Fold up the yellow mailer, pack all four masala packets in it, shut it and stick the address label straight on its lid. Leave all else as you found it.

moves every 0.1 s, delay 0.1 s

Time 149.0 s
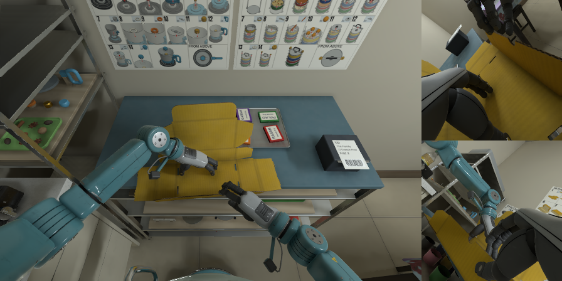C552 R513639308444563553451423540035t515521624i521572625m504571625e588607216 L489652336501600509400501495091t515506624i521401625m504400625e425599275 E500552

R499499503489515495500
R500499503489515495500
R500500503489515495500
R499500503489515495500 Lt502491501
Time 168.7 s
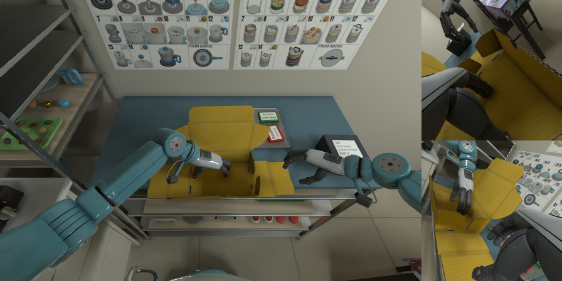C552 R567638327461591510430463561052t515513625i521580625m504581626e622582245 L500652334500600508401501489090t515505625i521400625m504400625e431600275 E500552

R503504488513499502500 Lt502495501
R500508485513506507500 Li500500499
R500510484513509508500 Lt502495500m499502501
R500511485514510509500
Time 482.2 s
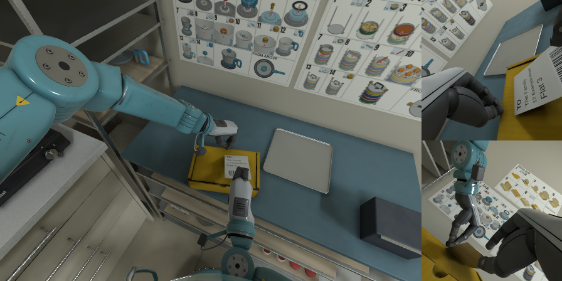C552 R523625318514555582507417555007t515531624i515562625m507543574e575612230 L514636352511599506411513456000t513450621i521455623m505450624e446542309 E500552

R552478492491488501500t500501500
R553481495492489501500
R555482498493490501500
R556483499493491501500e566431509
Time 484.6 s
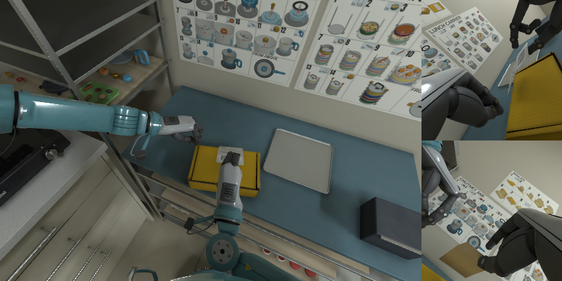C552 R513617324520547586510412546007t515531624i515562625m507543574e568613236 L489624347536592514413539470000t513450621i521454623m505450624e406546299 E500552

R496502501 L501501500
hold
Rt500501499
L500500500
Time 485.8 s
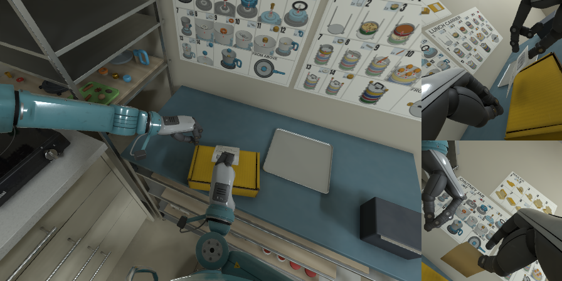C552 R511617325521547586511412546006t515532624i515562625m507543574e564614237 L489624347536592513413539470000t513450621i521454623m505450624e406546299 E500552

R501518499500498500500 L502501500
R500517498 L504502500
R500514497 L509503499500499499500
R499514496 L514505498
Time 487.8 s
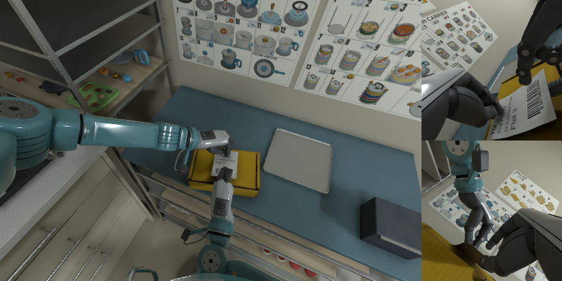C552 R511632322519547586510412546006t515532624i515562625m507543574e563614236 L513636344537592513413539469000t513450621i521454623m505450624e422562303 E500552

L500506500
L500506500500500501500
L499506500
Rt500499500
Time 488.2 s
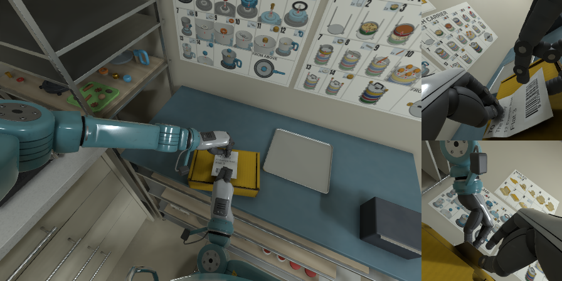C552 R511632322519547586510412546006t515532624i515562625m507543574e563614237 L514637345537592514413540469000t513450621i521454623m505451624e423563303 E500552

L499506500
L499505500
L499499499
L499493497
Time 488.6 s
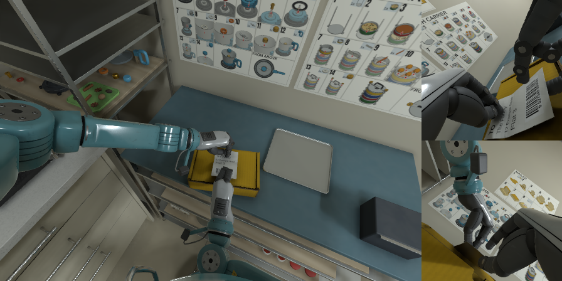C552 R511632322519547586510412546007t515531624i515562625m507543574e563614237 L513636344537592514413539469000t513450621i521454623m505450624e423563302 E500552

L498490486
L496493477
L497501481
Rt500501500 L499508492
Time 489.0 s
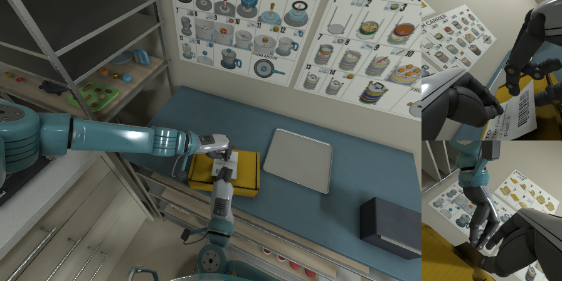C552 R511632322519547586510412546007t515531624i515562625m507543574e563614237 L512634338536592514413539469000t513450621i521454623m505450624e418562301 E500552

L501510498
L500508499
L500507499
L499508500
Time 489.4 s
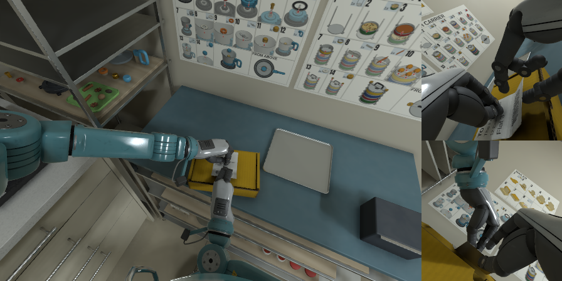C552 R511632322519547586510412546007t515531625i515562625m507543574e563614237 L512637337537592514413539469000t513450621i521454623m505450624e417565300 E500552

Rt501501500
hold
hold
R499501497
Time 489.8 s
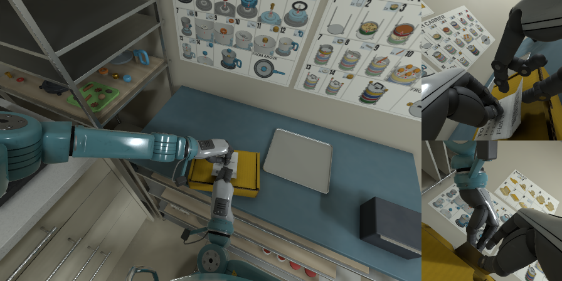C552 R511632322519547586510412546007t515531625i515562625m507543574e563614237 L512637337537592514414540469000t513450621i521454623m505450624e417566300 E500552

R499501494
R498500492
R498499490t500503499
R497499489 L499508500
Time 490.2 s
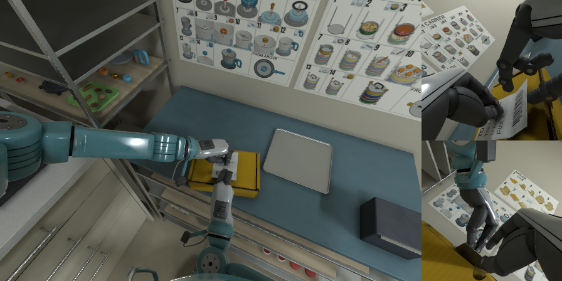C552 R511633320519547586510412546008t516529625i515562625m507543574e563614236 L513637337537592514413540469000t513450621i521454623m505450624e417566299 E500552

R498499491
R499500495
Rt499500500
hold
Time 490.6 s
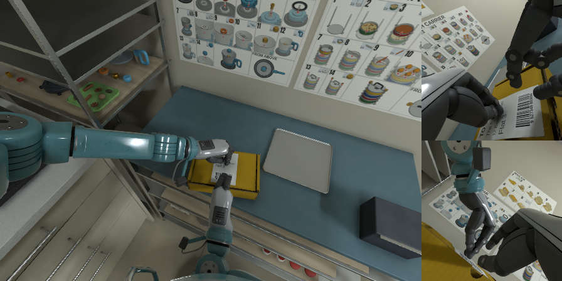C552 R510632317519547586510412546005t516532624i515562625m507543574e563614234 L513637337537592514414540469000t513450621i521454623m505450624e417566300 E500552

Rt500499500
Rt500499500
hold
hold
R500500502
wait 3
R505493494t500494500i500506500 L499503501
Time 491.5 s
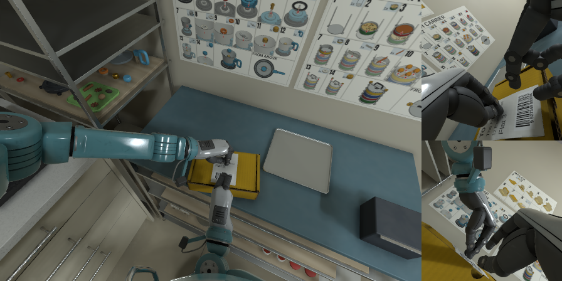C552 R510632318519547586510412546006t515531624i515562625m507543574e563614234 L513637337537592514414540469000t513450621i521454623m505450624e417566300 E500552

R513484488499499500500t500489500i500512500 L499499500
R528480488496494500500t500484500i500516500 L499494497
R542479490492489500500 L500490493
R550478491491486500500e577477491 L500494488
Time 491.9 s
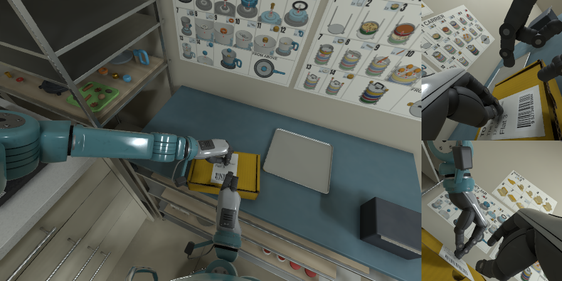C552 R516627313516549585508413549021t515522624i516572625m507543574e573613229 L512636336536592514413539469000t513450621i521454623m505450624e416565299 E500552

R551478493491486500500e578467497 L498502486
R550481499492488500500 L498507490
R550485505493490501500 L499508496
R551488508494491500500 L500508499
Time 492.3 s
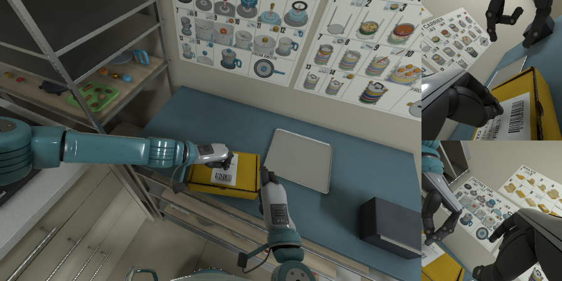C552 R537619311499561579497421561031t515515624i515579625m507543574e605600227 L512635331536592514413539469000t513450621i521454623m505450624e413567297 E500552

R551489510494491500500 L500506500
R551489510494492500500 L499499500
R548490509494493500500 L499492498
R531494505496495500500 L498491488
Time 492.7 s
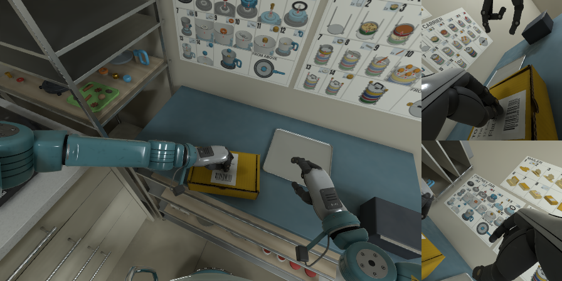C552 R558614314488568572489427567032t515514624i515579625m507543574e628575232 L512637331537592514413539469000t513450621i521454623m505450624e413568297 E500552

L496496478
R501500500 L497503481
L499507491
R501500501 L500509498
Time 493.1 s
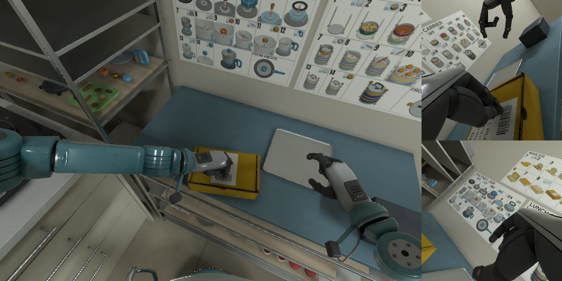C552 R566612315485571569486429569032t515514624i515579625m507543574e633562234 L511635325537592514413539469000t513450621i521454623m505450624e409570294 E500552

L500507501
L500505500
L499506500
hold
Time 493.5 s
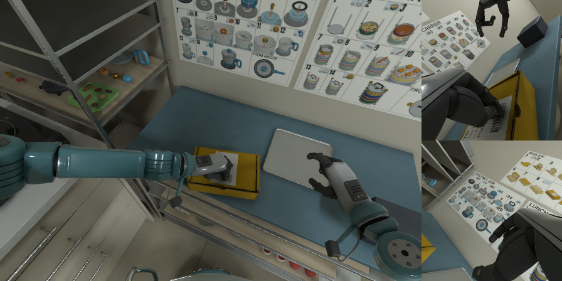C552 R566612316485571569486429569032t515514624i515579625m507543574e633563234 L511637324537592514413539469000t513450621i521454623m505450624e410572293 E500552

L499506500
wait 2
L499498500
L497489498
L488480487
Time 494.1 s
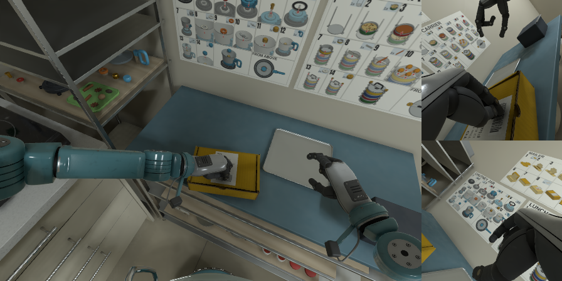C552 R566612316485571569486429569032t515514624i515579625m507543574e633563234 L511637324536592514413539469000t513450621i521454623m505450624e409572293 E500552

L477480473500501500500
L472491465
L474506463
L483518473
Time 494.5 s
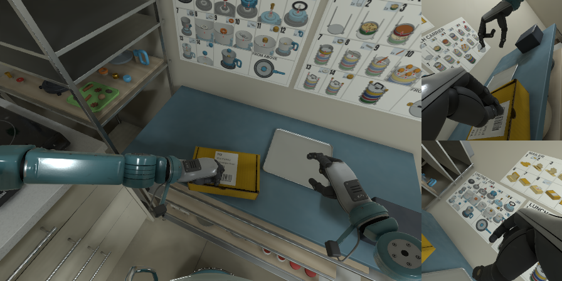C552 R566612316485571569486429569032t515514624i515579625m507543574e633563234 L503630314536592514413539470000t513450621i521454623m505450624e398569288 E500552

L492525487
L498529495
L500529500
L501518505
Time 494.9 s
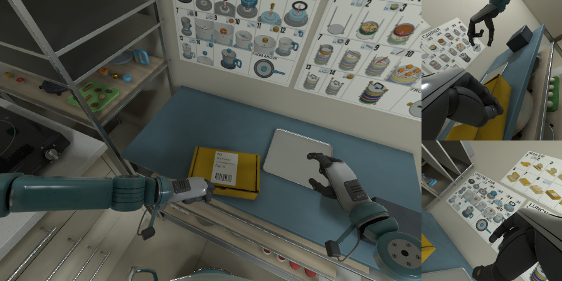C552 R566612316485571569486429569032t515514624i515579625m507543574e633563234 L498640307537592514413539470000t513450621i521454623m505450624e395576279 E500552

L502506511
L502500514
L502500514
L502500514
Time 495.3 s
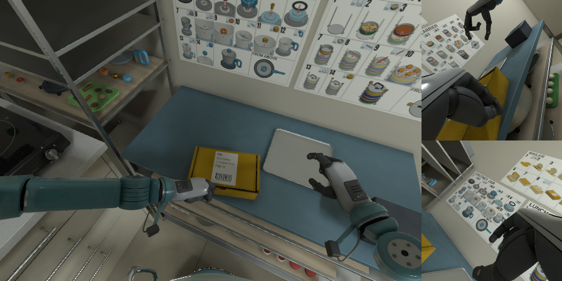C552 R566612316485571569486429569032t515514624i515579625m507543574e633563234 L498644311537592514413539470000t513450621i521454623m505450624e398578280 E500552

L502500514
L502500514
L502500512
L501499508
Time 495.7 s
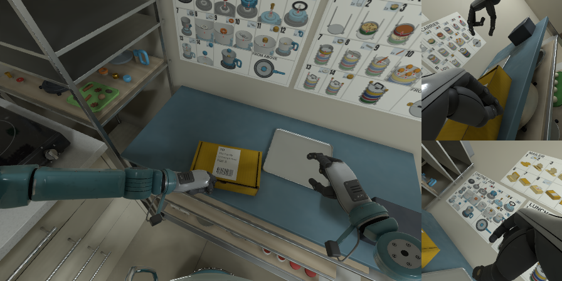C552 R566612316485571569486429569032t515514624i515579625m507543574e633563234 L499645316537592514413539470000t513450621i521454623m505450624e400576284 E500552

hold
hold
L500500500
L499500497t506473484i497519489
L494498482t504487492i498508495m500503497
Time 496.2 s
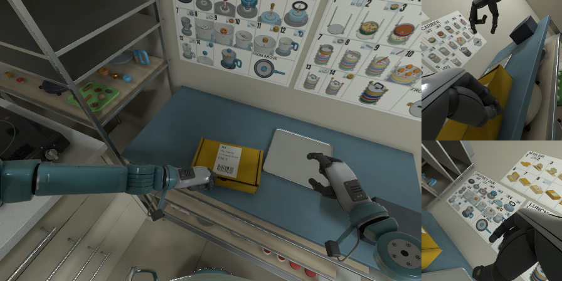C552 R566612316485571569486429569032t515514624i515579625m507543574e633563234 L499644318537592514413539470000t513450621i521454623m505450624e401575286 E500552

L486494469t502515503i501485503m499485501
L478479475t502532504i502469503m500473501
L473465490t503534504i501472502m500475501
L470458500t502527502i500478500m500483500
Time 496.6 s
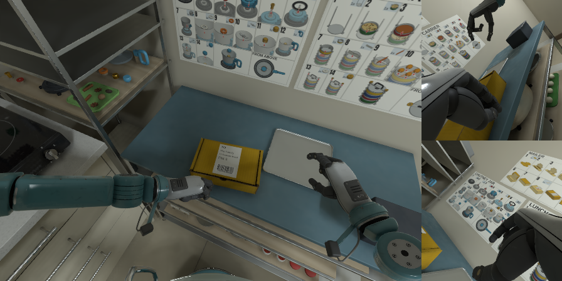C552 R566612316485571569486429569032t515514624i515579625m507543574e633563234 L494640309536592514413539470004t513459622i521443625m504438625e393574279 E500552

L467460504
L463466509
L458472514
L456474517
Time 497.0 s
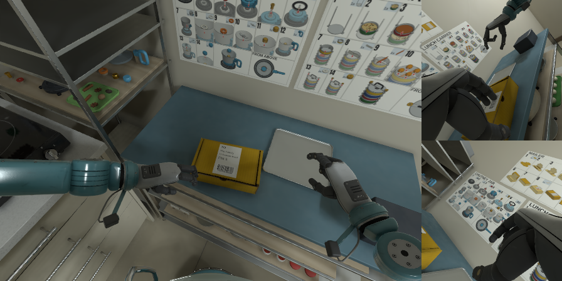C552 R566612316485571569486429569032t515514624i515579625m507543574e633563234 L480624311537592514413539470050t515485624i521421626m504421625e382555277 E500552

L459476516
L474485510
L490495504
hold
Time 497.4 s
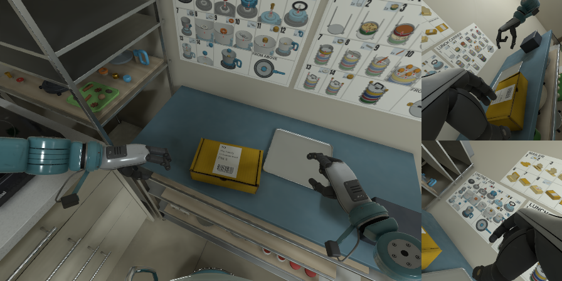C552 R566612316485571569486429569032t515514624i515579625m507543574e633563234 L464615316537592514413540470051t515486624i521421625m504421625e377537274 E500552

L500500501
hold
hold
hold
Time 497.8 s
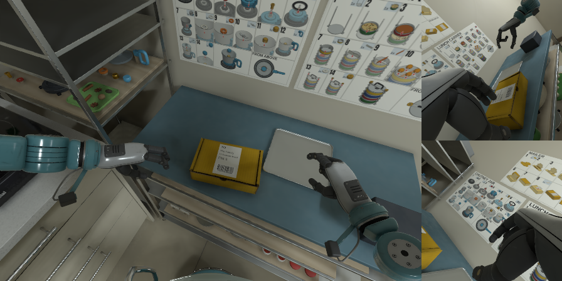C552 R566612316485571569486429569032t515514624i515579625m507543574e633563234 L464614316537592514413539470051t515486624i521421625m504421625e377536274 E500552

hold
hold
hold
hold
